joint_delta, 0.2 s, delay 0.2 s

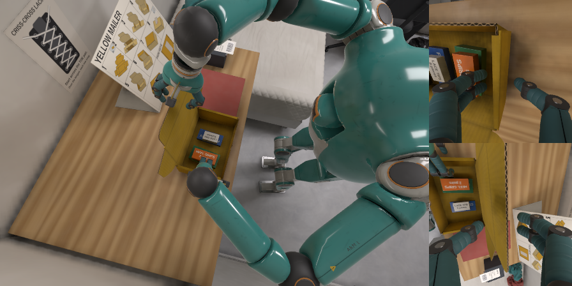R joints 129 22 -70 50 85 -99 67, 618 37 283, 27 -7 -96, 94 -22 27, 53, tips 0 -36 145, 12 34 147, -12 34 146. L joints 74 59 -41 94 84 -89 -58, 543 194 59, 4 -26 -97, 25 94 -24, 42, tips 0 30 145, 12 -29 146, -12 -29 146. Torso joints 420. Base. Camera 524 323 741, -3 -35 -94, -100 -5 5

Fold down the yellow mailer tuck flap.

R498501500504498501507501t500500500i500501500m500501500 L499500500500499501499499t500500500i500500500m500500500 B500500500
